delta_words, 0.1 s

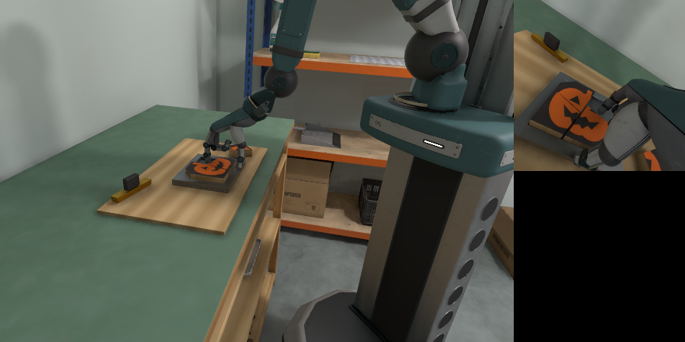R -66 338 766, -7 98 -16, -93 -1 36, 45, tips 15 5 124, 15 87 126, 6 43 71. Base. Camera 378, 2 42 90, 100 -5 0

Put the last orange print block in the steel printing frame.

R right 1 up 16 away 3 cw 1 close 1t500501500i500502500m500500502 B500500500
